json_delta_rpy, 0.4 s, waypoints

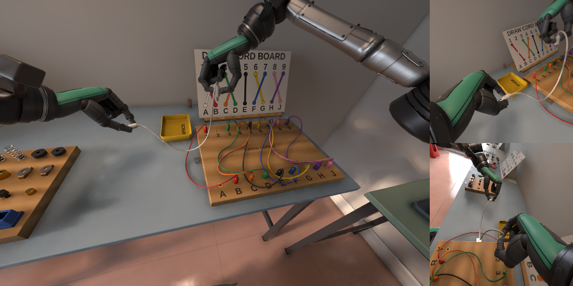R 564 -101 1000, -28 9 -95, 35 94 -1, 2, tips 18 34 106, 18 57 108, 6 45 63, -10 43 56, -22 42 51. L 544 126 940, 11 -48 -87, -94 23 -24, 2, tips 15 -34 124, 16 -57 125, 7 -45 63, -10 -43 56, -22 -42 51. Base. Camera 214 -18 1165, 71 -18 -69, -19 -98 6

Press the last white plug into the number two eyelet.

{"right": {"position": {"x": -76.6, "y": 5.1, "z": -55.6}, "rotation": {"roll": 0.3, "pitch": -0.2, "yaw": -16.7}, "grip": 0.00, "thumb": {"thumb_x": 0.0, "thumb_y": 7.9, "thumb_z": -4.0}, "index": {"index_x": 2.2, "index_y": -10.4, "index_z": -6.4}, "middle": {"middle_x": 0.0, "middle_y": -0.9, "middle_z": 0.0}, "ring": {"ring_x": -0.1, "ring_y": 0.3, "ring_z": -0.2}, "little": {"little_x": 0.7, "little_y": -0.9, "little_z": 0.8}}, "left": {"position": {"x": 9.0, "y": -42.1, "z": 55.7}, "rotation": {"roll": -14.7, "pitch": -10.3, "yaw": -15.2}, "grip": 0.00, "thumb": {"thumb_x": 1.0, "thumb_y": -9.8, "thumb_z": -3.0}, "index": {"index_x": 2.1, "index_y": 9.7, "index_z": -3.8}, "middle": {"middle_x": -0.1, "middle_y": 0.9, "middle_z": 0.6}, "ring": {"ring_x": -0.1, "ring_y": -0.3, "ring_z": -0.1}, "little": {"little_x": 0.8, "little_y": 1.0, "little_z": 0.9}}, "base": {"forward": 0.2, "left": 0.1, "turn_left": 0.0}}
